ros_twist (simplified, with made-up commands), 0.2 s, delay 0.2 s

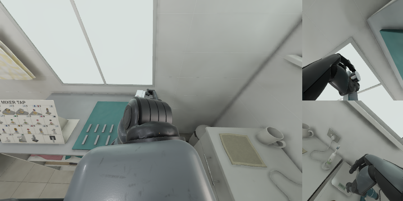R 559 -137 291, 0 0 -100, 100 -9 0, 15, tips 17 25 123, 25 68 125, 6 44 75, -13 40 66. L 50 662 152, -93 38 1, -37 -91 -19, 16, tips 17 -24 123, 25 -68 125, 6 -44 75, -13 -40 66. Base. Head 85 46. Camera 57 81 683, 6 69 -72, 100 -9 0

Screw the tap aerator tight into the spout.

right_twist: {linear: {x: 0.000, y: 0.000, z: 0.000}, angular: {x: 0.00, y: 0.00, z: 0.00}}
right_gripper: {position: 0.015}
right_thumb: {thumb_x: 0.000, thumb_y: 0.000, thumb_z: 0.000}
right_index: {index_x: 0.000, index_y: 0.000, index_z: 0.000}
right_middle: {middle_x: 0.000, middle_y: 0.000, middle_z: 0.000}
right_ring: {ring_x: 0.000, ring_y: 0.000, ring_z: 0.000}
left_twist: {linear: {x: -0.003, y: 0.010, z: 0.000}, angular: {x: 0.00, y: 0.00, z: 0.96}}
left_gripper: {position: 0.000}
left_thumb: {thumb_x: 0.004, thumb_y: -0.048, thumb_z: -0.014}
left_index: {index_x: -0.005, index_y: 0.049, index_z: -0.015}
left_middle: {middle_x: 0.000, middle_y: 0.000, middle_z: -0.016}
left_ring: {ring_x: 0.000, ring_y: 0.000, ring_z: -0.014}
cmd_vel: {linear: {x: 0.000, y: 0.000}, angular: {z: 0.00}}
head: {pan: 0.00, tilt: 0.00}
